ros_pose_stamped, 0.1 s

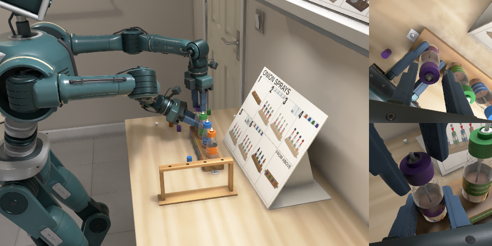R 564 26 911, 85 -22 -49, -25 -97 0, 34. L 564 24 977, 0 0 -100, 40 -92 0, 35. Base. Camera 301 -1313 1575, 14 89 -44, 98 -17 -4
right_pose: {position: {x: 0.5641, y: 0.0257, z: 0.9113}, orientation: {x: 0.855, y: -0.110, z: 0.503, w: 0.064}}
right_gripper: {position: 0.0344}
left_pose: {position: {x: 0.5638, y: 0.0238, z: 0.9772}, orientation: {x: -0.979, y: -0.205, z: -0.002, w: 0.001}}
left_gripper: {position: 0.0347}
base: {forward: 0.0000, left: 0.0000, turn_left: 0.000}

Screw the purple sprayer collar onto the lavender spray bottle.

right_pose: {position: {x: 0.5641, y: 0.0257, z: 0.9115}, orientation: {x: 0.855, y: -0.110, z: 0.503, w: 0.064}}
right_gripper: {position: 0.0000}
left_pose: {position: {x: 0.5640, y: 0.0239, z: 0.9773}, orientation: {x: -0.896, y: -0.444, z: -0.001, w: 0.002}}
base: {forward: 0.0000, left: 0.0002, turn_left: 0.000}
